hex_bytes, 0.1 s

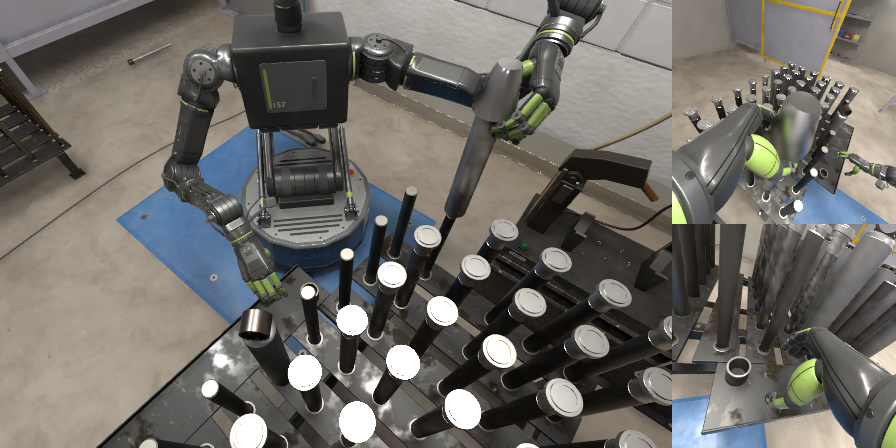R -148 836 398, 32 94 -10, 36 -21 -91, 73, tips 15 3 124, 21 91 126, 4 91 125, -12 92 122, -28 94 108. L 264 393 493, -69 71 -14, -19 1 98, 41, tips 14 -20 124, 20 -75 124, 4 -76 126, -13 -71 121, -28 -88 110. Camera 963, 0 82 57, 100 0 0

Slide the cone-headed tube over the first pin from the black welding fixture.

83C80284E7DD8728CC3BC80080080080080080080080080080080080080080080087189A8567D67FB830BBA800800800800800800800800800800800800800800800
